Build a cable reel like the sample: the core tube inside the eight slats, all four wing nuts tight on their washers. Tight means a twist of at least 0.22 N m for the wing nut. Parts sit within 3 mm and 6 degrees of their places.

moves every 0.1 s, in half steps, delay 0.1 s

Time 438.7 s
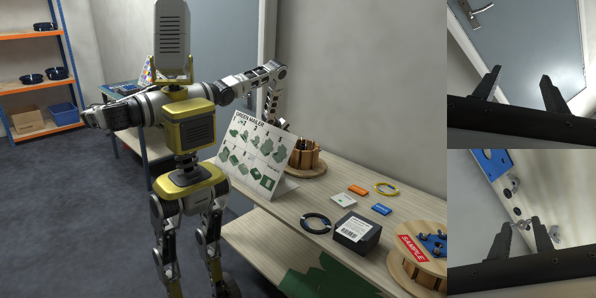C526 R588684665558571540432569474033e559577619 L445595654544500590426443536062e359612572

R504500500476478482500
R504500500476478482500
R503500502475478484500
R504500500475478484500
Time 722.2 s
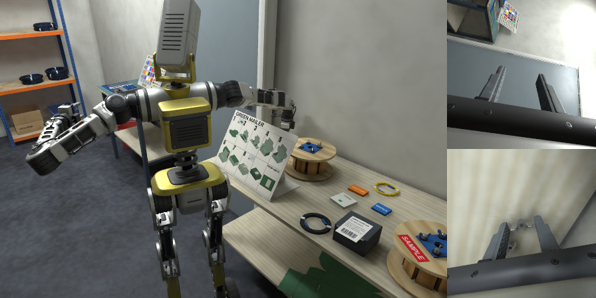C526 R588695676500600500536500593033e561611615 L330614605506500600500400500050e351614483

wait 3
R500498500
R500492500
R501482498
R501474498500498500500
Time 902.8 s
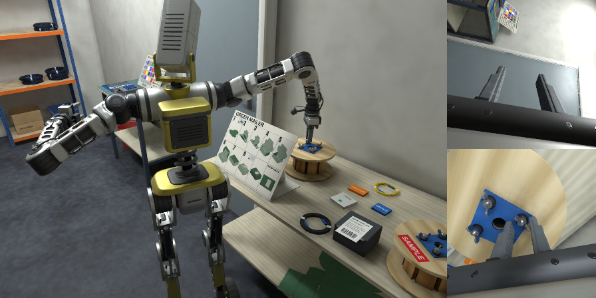C526 R602660607500600500502500600026e574558560 L330614605506500600500400500050e351614483

R500486448500520500500
R503494433500526500500
R500504431500528500500
R498510437500524500500
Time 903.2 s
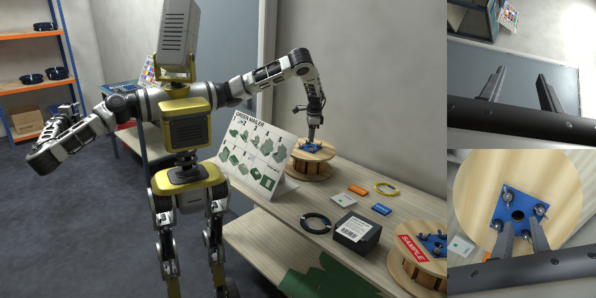C526 R602657597500600500517500599026e570554553 L330614605506500600500400500050e351614483

R498516456500516500500
R500520474500510500500
R500524488
R502524497
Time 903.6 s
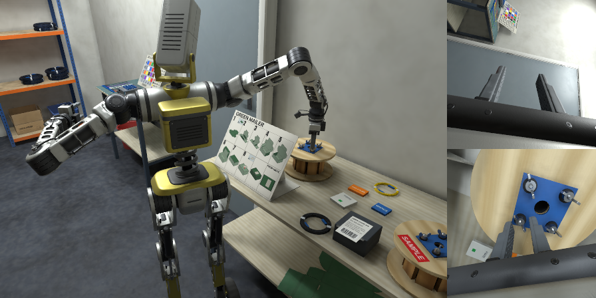C526 R602660587500600500530500596026e569553549 L330614605506500600500400500050e351614483

R502520501
R500512500
R500506500
hold
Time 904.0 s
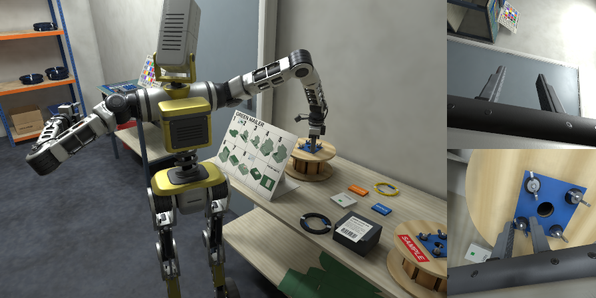C526 R602664586500600500530500595026e570555550 L330614605506500600500400500050e351614483

hold
hold
R500500500500500500474
hold
hold
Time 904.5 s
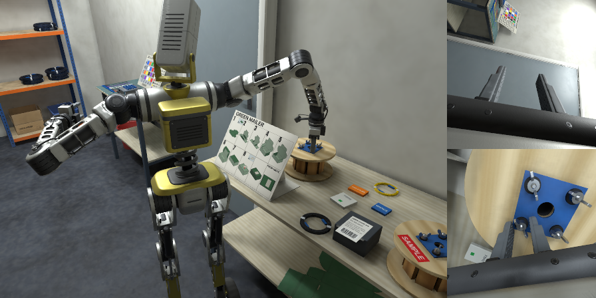C526 R602664586500600500530500595019e570555550 L330614605506500600500400500050e351614483

hold
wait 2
R500498500500526500500
R500498500500546500500
R500498500500536500500
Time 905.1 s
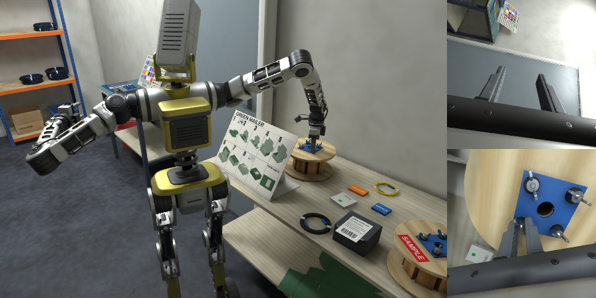C526 R602664586500600500536500593014e570555550 L330614605506500600500400500050e351614483

hold
hold
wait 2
R500496500
R500496500500502500500
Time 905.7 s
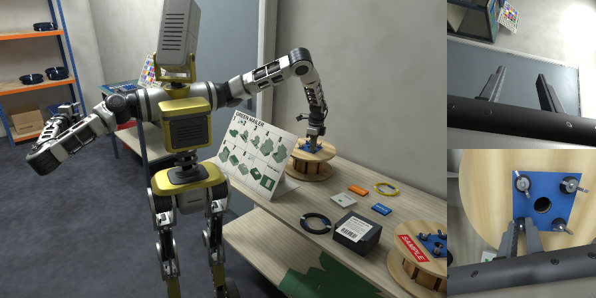C526 R602664586500600500550500587014e570554552 L330614605506500600500400500050e351614483

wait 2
R499496502500544500500
R499496502500580500500
R500496500500562500500
R500496500501526498500
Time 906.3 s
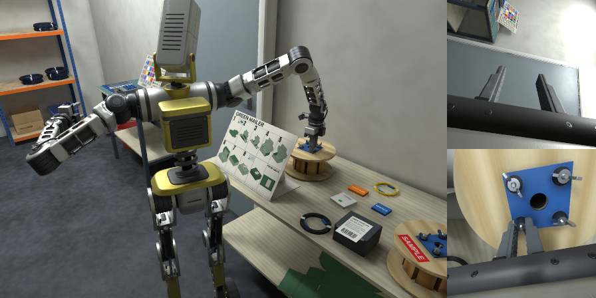C526 R602664586499600500572500569014e570552555 L330614605506500600500400500050e351614483

hold
hold
R501496498500544500500
R501496498500580500500
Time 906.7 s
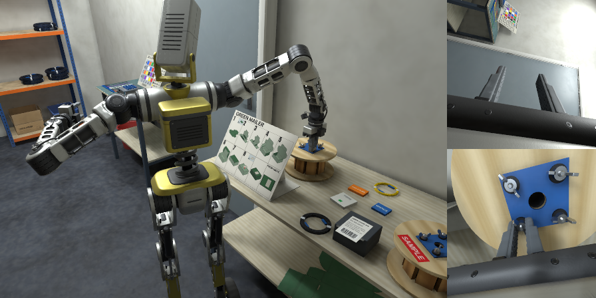C526 R602664586500600500579500561014e570552556 L330614605506500600500400500050e351614483

R501496498500562500500
R500496500500524500500
hold
hold
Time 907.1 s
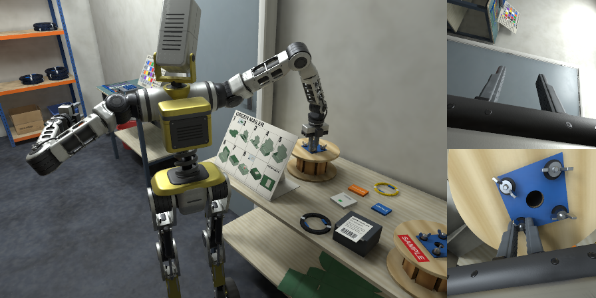C526 R602664586500600500596500527014e570550560 L330614606506500600500400500050e351614483

R500496500500544500500
R500496500500580500500
R501496498498562499500
R501496498498524499500
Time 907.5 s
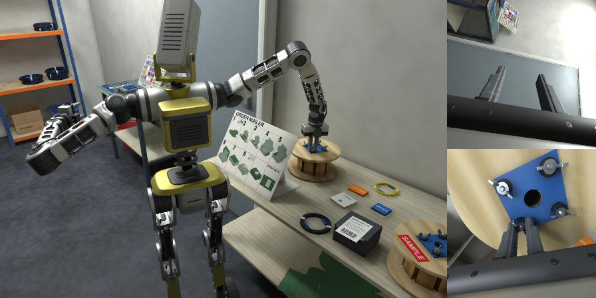C526 R602664587500600501600500499014e569549563 L330614605506500600500400500050e351614483

R498496499500504500500
hold
R500496500500508500500
R500496500500544500500
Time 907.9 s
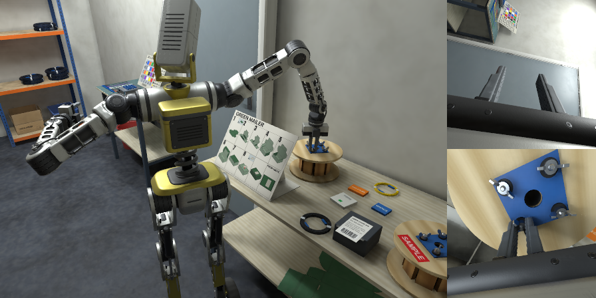C526 R602664586500600500599500489014e569548564 L330614606506500600500400500050e351614483

R500496500500576500500
R501498498500560500500
hold
hold
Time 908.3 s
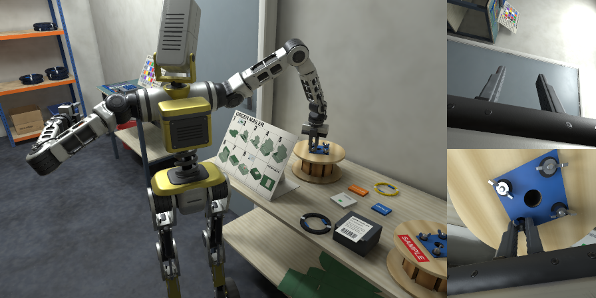C526 R602664586500600500589500454014e569548568 L330614606506500600500400500050e351614483

hold
R498498499500544500500
R498496499500580500500
R498496499500564500500
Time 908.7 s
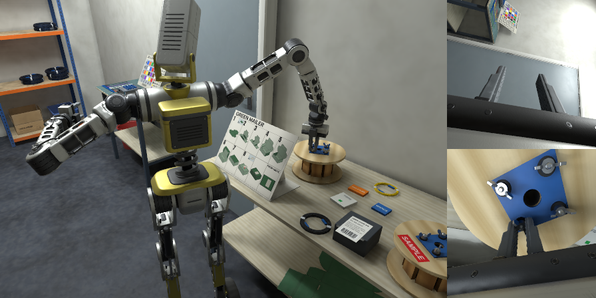C526 R602664587500600500583500444014e569547569 L330614605506500600500400500050e351614483

hold
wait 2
R500498500
R500500500500502500500
R498502499
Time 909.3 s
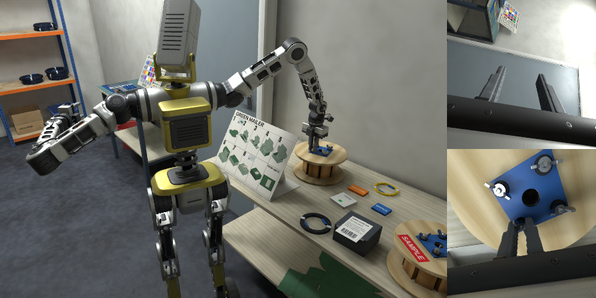C526 R602664586500600500564500423014e568547572 L330614605506500600500400500050e351614483

hold
hold
R498502499500510500500
R498502499500520500500
hold
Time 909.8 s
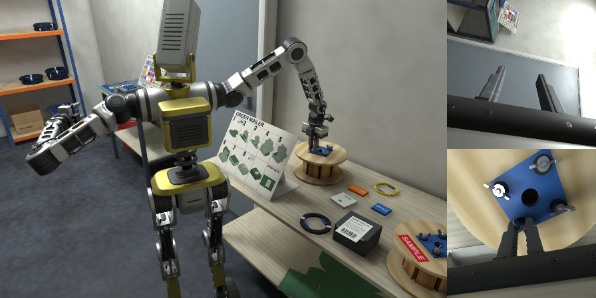C526 R602664586500600500562500421014e568547572 L330614605506500600500400500050e351614483

hold
hold
R498502499500506500516
hold
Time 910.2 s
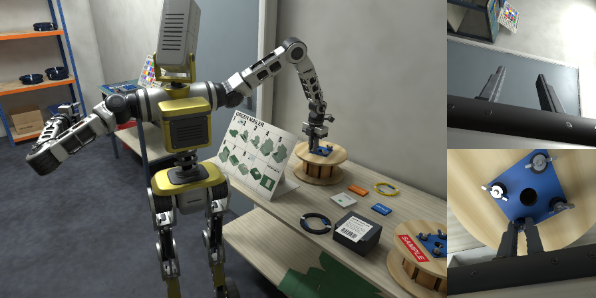C526 R602664586500600500558500419015e568547573 L330614605506500600500400500050e351614483

hold
hold
R502500501
hold
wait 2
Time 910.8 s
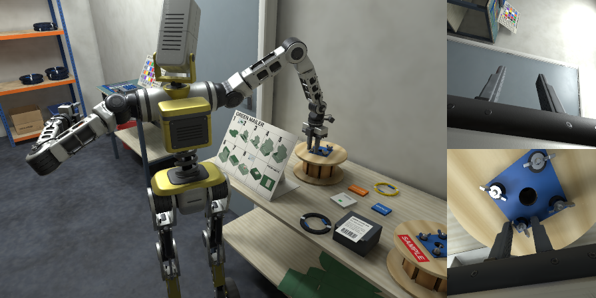C526 R602664586500600500556500417030e568547573 L330614605506500600500400500050e351614483

hold
hold
R500502500
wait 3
R500494500
R500490500
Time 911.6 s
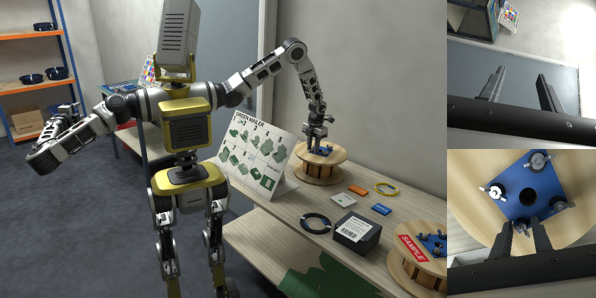C526 R602665586500600500556500417030e568547573 L330614605506500600500400500050e351614483

R500482500
R499476502499498502500
R500470504500494500500
R500468504500490500500
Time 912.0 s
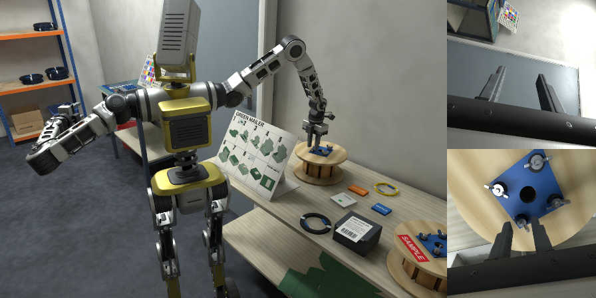C526 R602660587500600500557500418030e567544573 L330614605506500600500400500050e351614483

R496470507500482500500
R495472511500474500500
R496476514500468500500
R496478514500464500500
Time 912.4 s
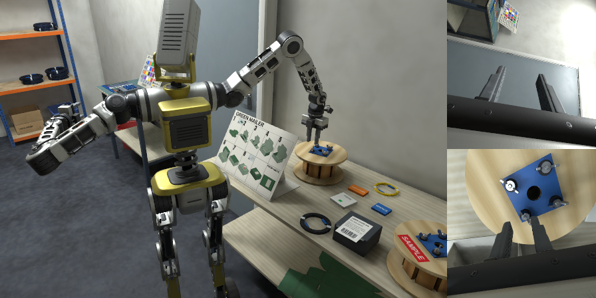C526 R601654588500600500569500428030e564540571 L330614605506500600500400500050e351614483

R496480514500464500500
R495482516500464500500
R495484516500464500500
R496484517500462500500
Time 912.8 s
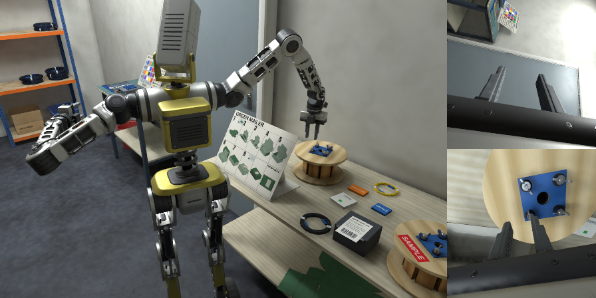C526 R600650592500600500586500449030e562538568 L330614605506500600500400500050e351614483

R495484518500462500500
R491486521500464500500
R490488522500464500500
R492490523500464500500
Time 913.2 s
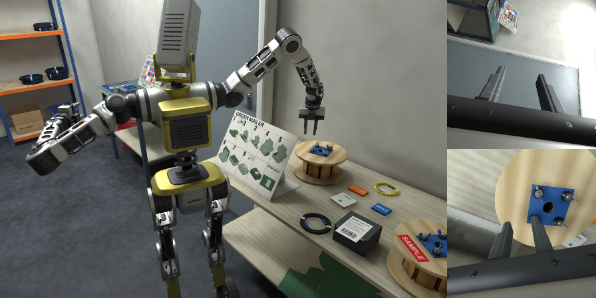C526 R599647596501600500597500474030e561537566 L330614605506500600500400500050e351614483

R491494525500464500500
R491494525500462500500
R491492525500462500500
R491492525500464500500
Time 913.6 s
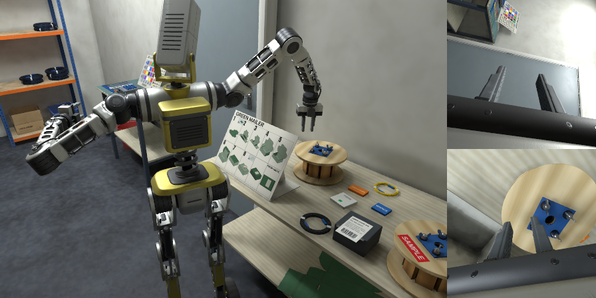C526 R597645601501600500600499502030e561538566 L330614605506500600500400500050e351614483

R491492525500464500500
R491492525500464500500
R492492523500468500500
R493494519500472500500
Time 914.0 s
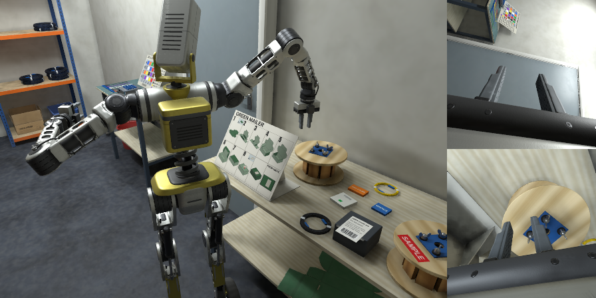C526 R595643606501600500596499529030e562538565 L330614605506500600500400500050e351614483

R494496513500480500500
R496498507500488500500
R498500503500494500500
hold
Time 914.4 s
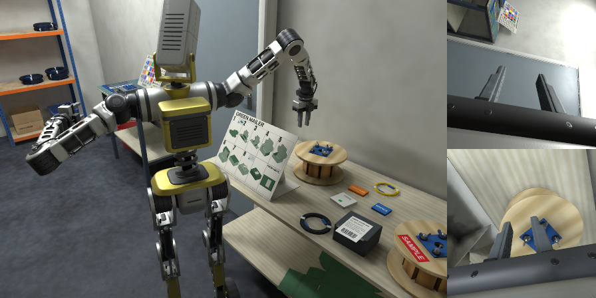C526 R594642609501600500591499541030e562539565 L330614605506500600500400500050e351614483

hold
hold
R501494498500500500504
R504488498500500500505
R507478497
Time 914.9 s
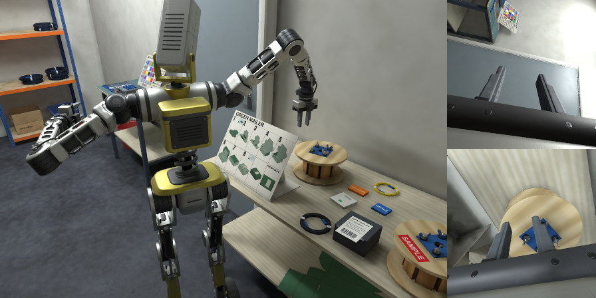C526 R594641609501600500591499542035e562539565 L330614605506500600500400500050e351614483

R508470498500500500504
R509468497
R509470497
R507476497
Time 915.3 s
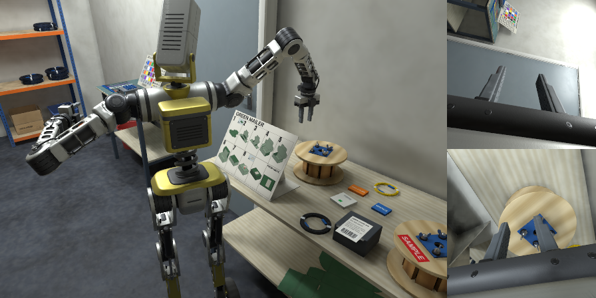C526 R596635608501600500591499542039e561537562 L330614605506500600500400500050e351614483

R506484499
R503492499
R502498501500500500504
R500500500
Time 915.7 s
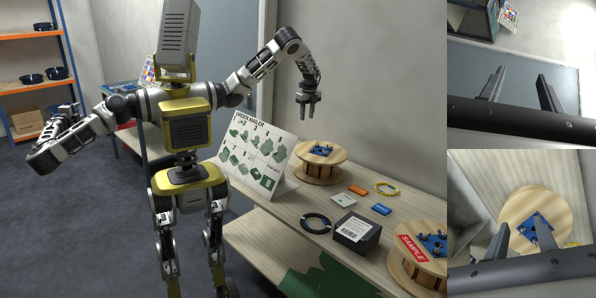C526 R597632608501600500591499542039e560537561 L330614605506500600500400500050e351614483

hold
R500500500500500500497
hold
hold
